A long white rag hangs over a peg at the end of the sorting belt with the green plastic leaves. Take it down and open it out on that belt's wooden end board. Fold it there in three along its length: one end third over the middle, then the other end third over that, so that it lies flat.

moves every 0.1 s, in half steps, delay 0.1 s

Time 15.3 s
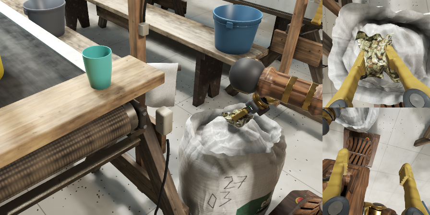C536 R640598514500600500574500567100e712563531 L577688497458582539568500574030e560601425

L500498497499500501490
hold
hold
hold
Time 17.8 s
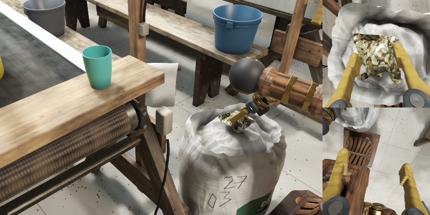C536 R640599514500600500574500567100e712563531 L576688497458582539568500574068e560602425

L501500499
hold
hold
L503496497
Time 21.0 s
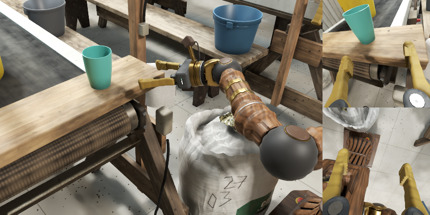C536 R640599514500600500574500567100e712563531 L488611443409521536537500593100e559595348

L414476485506494516500
L458486492
hold
hold
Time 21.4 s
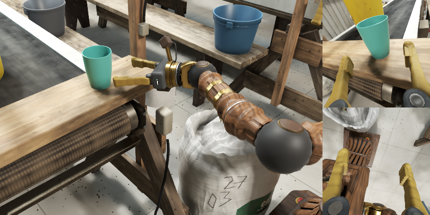C536 R640599514500600500574500567100e712563531 L476608441407514534534500594100e557594350

L501498499
hold
L481498506501500501500
L460500515503500506500
L441502521504500507500
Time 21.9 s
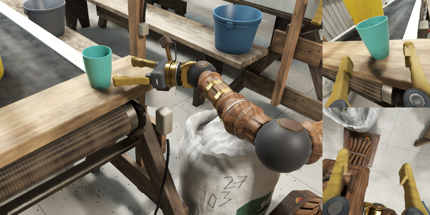C536 R640598514500600500574500567100e712563531 L474608442407513534534500594100e557593353

L438502523505500509500
L441500521504500507500
L449500518
L457500515
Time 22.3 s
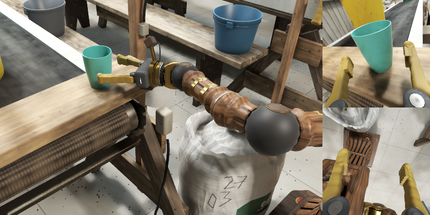C536 R640599514500600500574500567100e712563531 L463608447406508534534500594100e554591361

L464498514
L475498509
hold
hold
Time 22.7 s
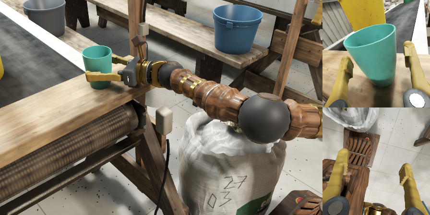C536 R640599514500600500574500567100e712563531 L457609449406507534534500594100e552590366

hold
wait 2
L503496495
hold
hold
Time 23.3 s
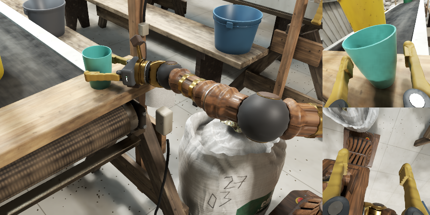C536 R640599514500600500574500567100e712563531 L456609449406507534534500594100e553590366

hold
L503498497500500500465
hold
hold
hold
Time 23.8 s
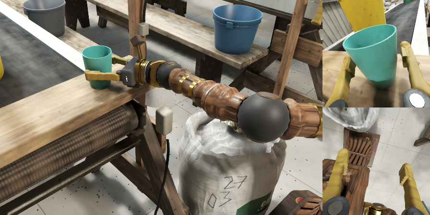C536 R640599514500600500574500567100e712563531 L456609449406507534534500594073e553590366

hold
hold
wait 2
L512484508
L524472524500502500500
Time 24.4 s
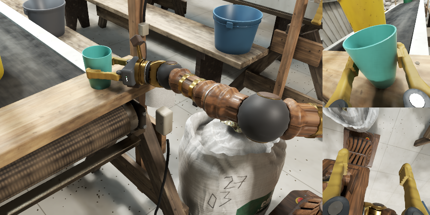C536 R640599514500600500574500567100e712563531 L457608449406507534534500594071e553590366

L534470547500508500500
L539480567500512500500
L539490580501516501500
L539496586501518501500
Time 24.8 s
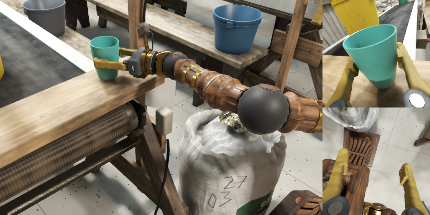C536 R640599514500600500574500567100e712563531 L463604460409507540540500592071e552587371

L540498587500520500500
L539500586500520500500
L537500580500518500500
L530506570500516500500
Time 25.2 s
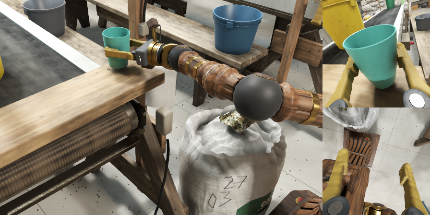C536 R640599514500600500574500567100e712563531 L469605476414507550550499586071e552586379

L521506554
L516512539
L510514529
L506516519
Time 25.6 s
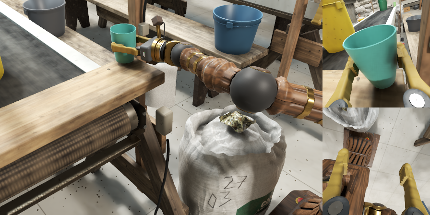C536 R640599514500600500574500567100e712563531 L472607485416507554554499584071e551587385

L504512510
L503504503
hold
hold
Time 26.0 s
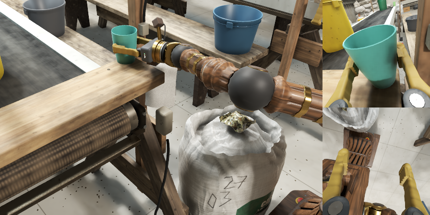C536 R640599514500600500574500567100e712563531 L472609487416507554554499584071e551588387

hold
L535492477500500500529
L568488459
L593488451500496500500
L604492461499492499500
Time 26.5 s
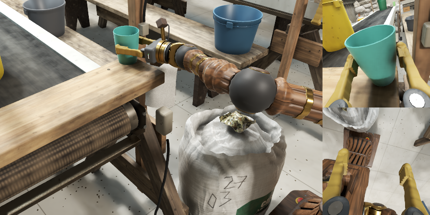C536 R640599514500600500574500567100e712563531 L479607483416507554554499584094e552586379

L615500478497486497500
L622504490497478494500
L628506499497474494500
L630510505496474493500
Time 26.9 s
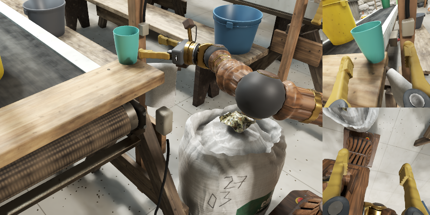C536 R640598514500600500574500567100e712563531 L499607479412509546546499589100e553582379

L632510503495474494500
L633508505495474494500
L632510503497472494500
L627514504497472494500
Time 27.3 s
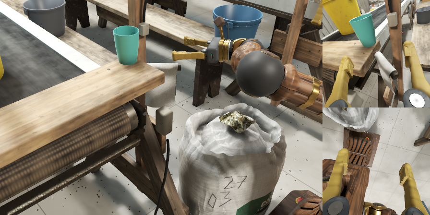C536 R640599514500600500574500567100e712563531 L521609480406513532532500595100e556577394

L612530505497472494500
L587548508496474496500e536502621
L550578511499476499500e543506617
L520600514499478501500e547510613
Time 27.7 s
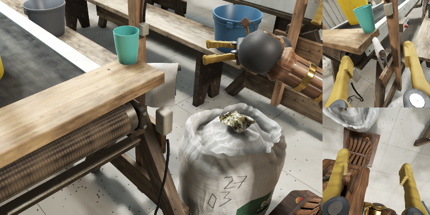C536 R640598514500600500574500567100e712562531 L539615481403517516517500599100e561575413

L498618513500480503500e549526612
L489622512500480503500e550540611
L485622510501482501500e551554605
L481618512501482501500e539574589
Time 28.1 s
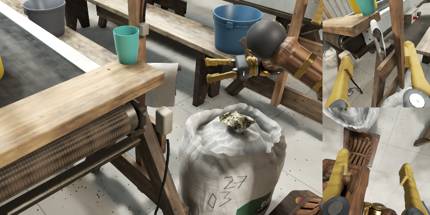C536 R640598514500600500574500567100e712563531 L539636484401514504504501600100e570579431

L473606508500488503500
L463596504500492503500
L453584499501498504500
L449574497501500504500
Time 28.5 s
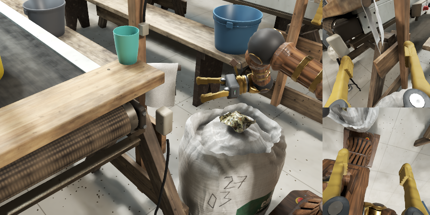C536 R640599514500600500574500567100e712563531 L533655486401512496496500600100e572592439

L462548496
hold
hold
hold
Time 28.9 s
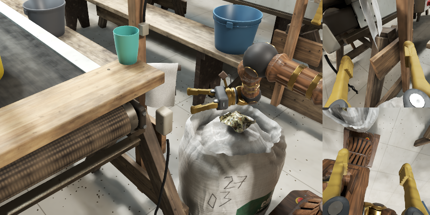C536 R640599514500600500574500567100e712563531 L527663486401510496496500600100e571598440

hold
L502498496500500500460
L502498496500500500460
L502498496500500500460
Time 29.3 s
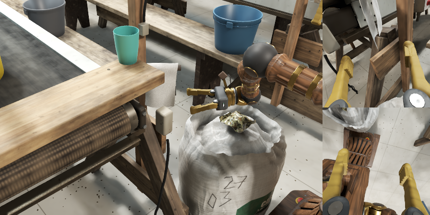C536 R640599514500600500574500567100e712563531 L527663486401510496496500600093e571598440

L501498499500500500460
L501498499500500500469
hold
hold
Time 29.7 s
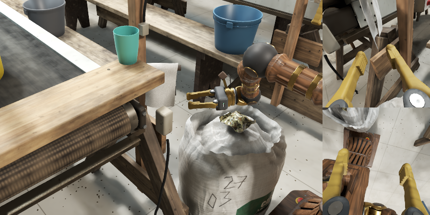C536 R640599514500600500574500567100e712563531 L527663486401511496496500600034e571598440

hold
L497498497
L479502497
L456508496
L438510494500498500500
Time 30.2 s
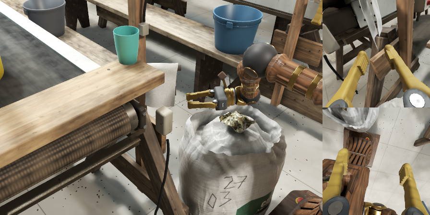C536 R640599514500600500574500567100e712563531 L525663486401510496496500600034e570599439

L431510495
L428506494
L428504494
L427502493
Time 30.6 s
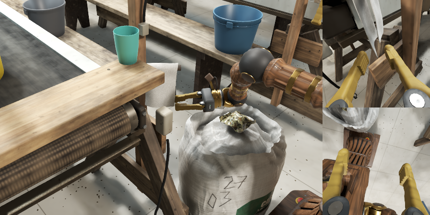C536 R640599514500600500574500567100e712563531 L512665485401510495495500600034e568602436

L430500493
L452500494
L478498496
hold
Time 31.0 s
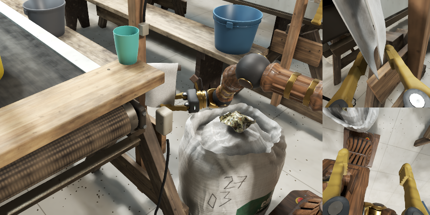C536 R640599514500600500574500567100e712563531 L501666485401511495495500600034e566604434

hold
hold
L503496497500500500472
hold
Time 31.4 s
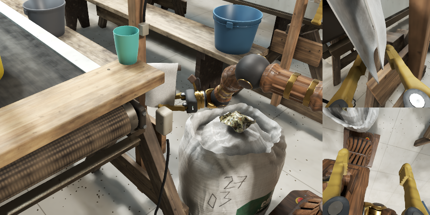C536 R640599514500600500574500567100e712563531 L501666485401511496496500600033e566604434

hold
hold
hold
L502498496
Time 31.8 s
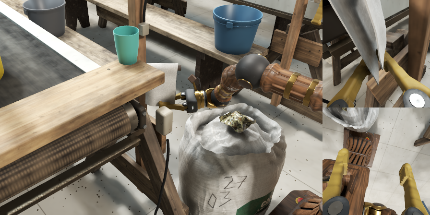C536 R640599514500600500574500567100e712563531 L501666485401511495495500600002e566604434

hold
hold
hold
hold
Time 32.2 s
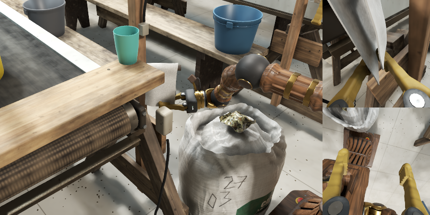C536 R640599514500600500574500567100e712563531 L501666485401511495495500600002e566604434

hold
hold
L509488489484502501500
L514480482467506502500
L518472476456508502500
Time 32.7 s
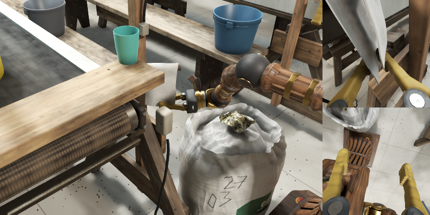C536 R640599514500600500574500567100e712563531 L502665484401510496497508600002e566601434

L518472476453506502500
L518470476453506502500
L518472476453506502500
L518470476453506502500
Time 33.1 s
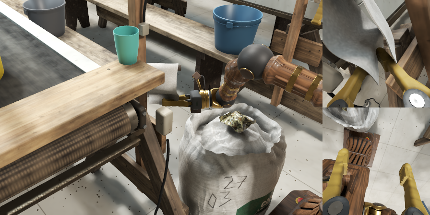C536 R640599514500600500574500567100e712563531 L505660480400508498502537593002e566594433

L516470475453506502500
L515468478453506502500
L514468480453506502500
L514466482454506503500e519476512
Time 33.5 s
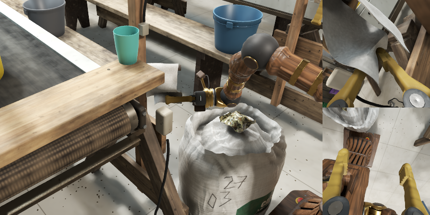C536 R640599514500600500574500567100e712563531 L507655476400507500505562578002e568586432

L512464484454506503500
L514460485454508503500
L512460487453508504500
L511458488454508506500
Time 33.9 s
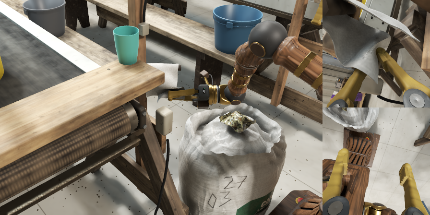C536 R640599514500600500574500567100e712563531 L509648474400506504507582557002e572578433

L508458491454508506500
L508456491454508506500
L506454492454508506500
L506454492454508506500
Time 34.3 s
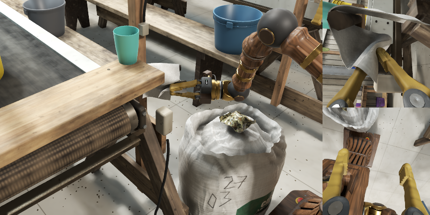C536 R640599514500600500574500567100e712563531 L510641473400504508506595531002e576571432

L507454493454508506500
L507454493454508506500
L507454493454508506500
L505452493454508506500
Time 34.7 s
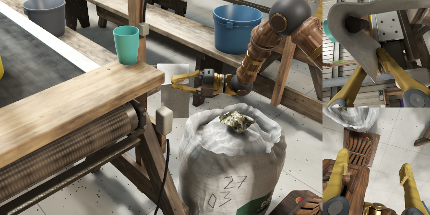C536 R640599514500600500574500567100e712563531 L511633472401503512504600503002e582563431

L503450497454508506500
L501448499456508507500
L499446501458512510500
L497446503458514513500
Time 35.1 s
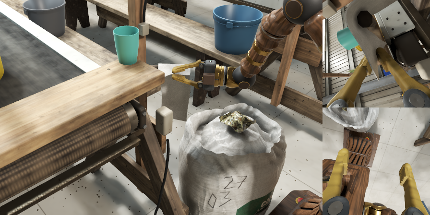C536 R640599514500600500574500567100e712563531 L511624472402503517498597475002e588556430

L496444504458516513500
L494442505458514513500
L493440507458514513500e528486504
L494440508458516513500e528488504
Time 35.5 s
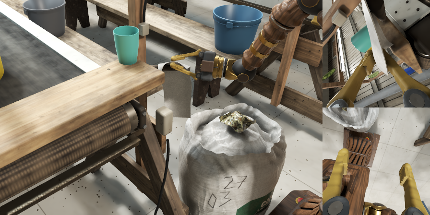C536 R640599514500600500574500567100e712563531 L510615473403501526488587452002e595550428

L494440508458516513500
L493440507458516513500
L491440505458516513500
L491440508458516513500
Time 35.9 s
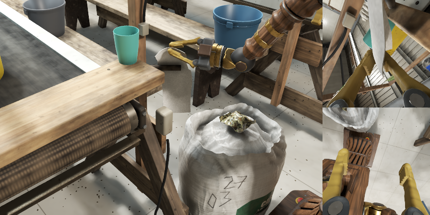C536 R640599514500600500574500567100e712563531 L508604475407501536475570433002e602545425

L490438506458516513500
L484434506460518515500
L480428507462520518500
L474424507463522519500
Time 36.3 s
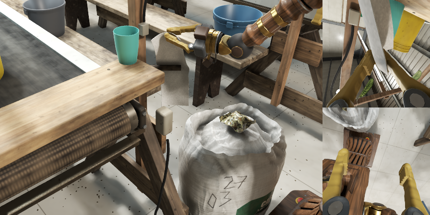C536 R640599514500600500574500567100e712563531 L505593477411503545462548421002e606540420

L468420507466524519500
L462424499466526519500
L455436489471526518500
L445458471
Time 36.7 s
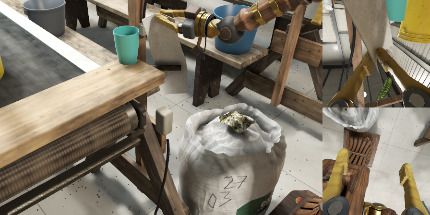C536 R640599514500600500574500567100e712563531 L498580478418504558445526421002e601537410

L436478455496506501500
L428498441506498495500
L426508432510496491500
L423516426510496491500
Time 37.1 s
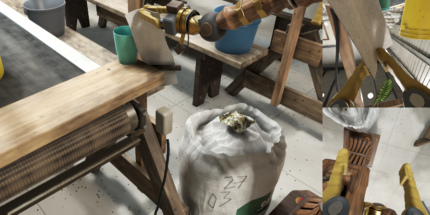C536 R640599514500600500574500567100e712563531 L486578469419505559444526422002e590540399

L422518425510496491500
L419518425510496491500
L419518425509494492500
L421518423509494492500
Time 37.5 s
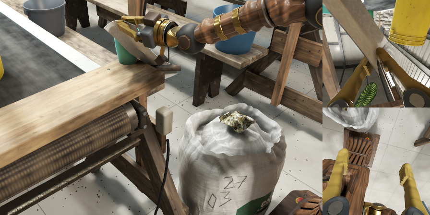C536 R640599514500600500574500567100e712563531 L471582456418506557448534422002e578546386

L425518425510494491500
L428522428512494489500
L433526431515492487500
L440532436518488481500
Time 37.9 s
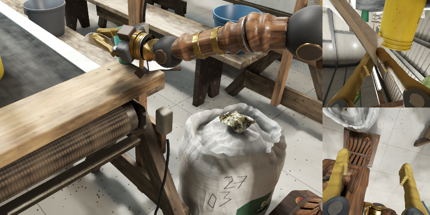C536 R640599514500600500574500567100e712563531 L457586444417507555453543423002e568557376

L448538442524484476500
L452540446527480473500
L456544448529480472500
L456544448529480472500
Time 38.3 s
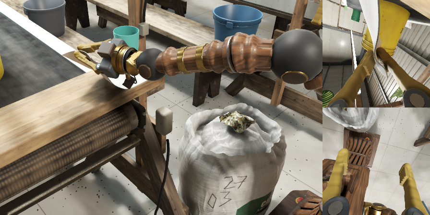C536 R640599514500600500574500567100e712563531 L447594434413513547470561427002e563564373

L460542450528480475500
L474528465519486483500
hold
hold
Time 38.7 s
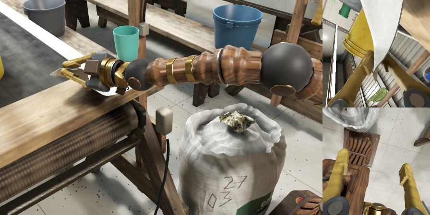C536 R640599514500600500574500567100e712563531 L441600428411518541484573434002e560569373

hold
hold
hold
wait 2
L506496500
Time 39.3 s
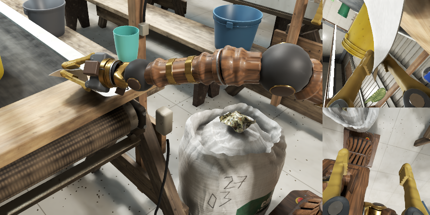C536 R640599514500600500574500567100e712563531 L441600428411518541484573434002e560569373

hold
hold
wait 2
L491514481510494491500
L476528467518488481500
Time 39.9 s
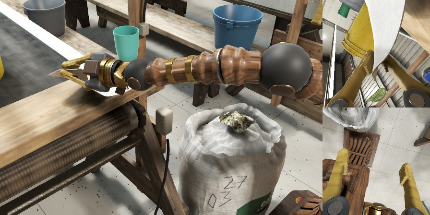C536 R640599514500600500574500567100e712563531 L441600428411518541484573434002e559569374

L476528467517488483500
L491512481
hold
hold
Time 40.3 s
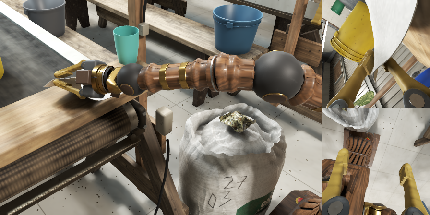C536 R640599514500600500574500567100e712563531 L437604424410523538495579440002e558573374

hold
hold
L506496497
hold
hold
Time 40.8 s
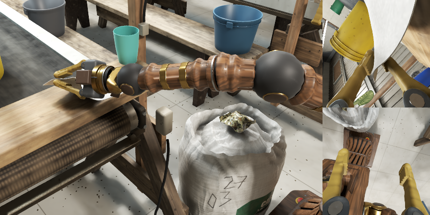C536 R640599514500600500574500567100e712563531 L437604424410523538495579439002e557573374

hold
hold
L507496499500500500540
L507496499500500500540
L507496499501500501540
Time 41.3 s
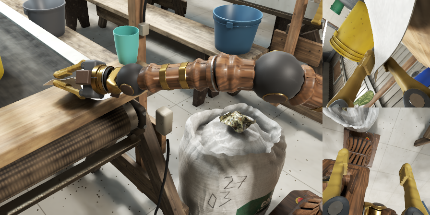C536 R640599514500600500574500567100e712563531 L437604424410523538495579440016e557573374

L507496496501500501534
L507498496
hold
hold
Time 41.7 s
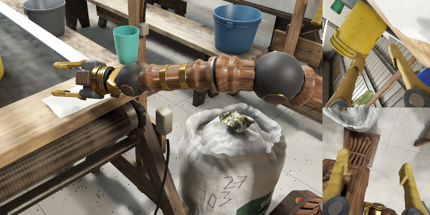C536 R640599514500600500574500567100e712563531 L437604424410523538495580440050e557573374

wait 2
L523490493
L546482483
L568472471
L578470465
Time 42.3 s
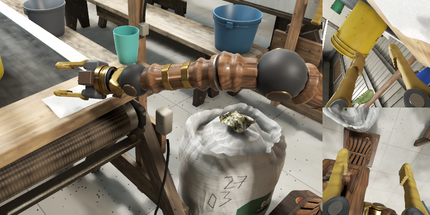C536 R640599514500600500574500567100e712563531 L441603422410522538494580440050e562567370

L564478470
L537486481499498499500
L515494492
hold
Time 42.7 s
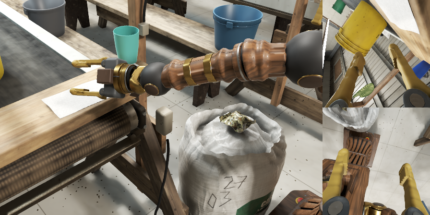C536 R640598514500600500574500567100e712563531 L450599418410522538495580440050e568559367

R501498499
hold
hold
hold
